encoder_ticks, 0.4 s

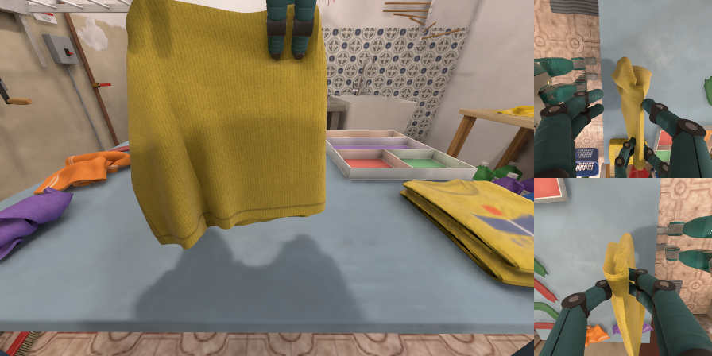R joints 127 43 -97 94 -61 77 72, 432 -21 279, 6 0 -100, -100 1 -6, 4, tips 0 -13 147, 12 7 148, -12 8 148. L joints 139 58 -108 109 -54 74 64, 394 106 312, 6 0 -100, 100 -1 6, 54, tips 0 36 146, 12 -35 147, -12 -35 147. Torso joints 483. Base. Head 0 29. Camera 198 -1 246, 88 0 -48, 0 -100 0
3493,2536,949,3123,1357,2929,2863,4,0,-13,147,12,7,148,-12,8,148,3627,2714,820,3283,1435,2893,2779,54,0,36,146,12,-35,147,-12,-35,147,483,0,0,2048,2047,2374

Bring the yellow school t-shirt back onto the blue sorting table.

3493,2535,949,3122,1357,2930,2863,0,0,3,139,12,-8,141,-12,-5,142,3627,2714,820,3284,1434,2894,2779,53,0,35,145,12,-35,147,-12,-35,147,483,0,0,2048,2048,2374
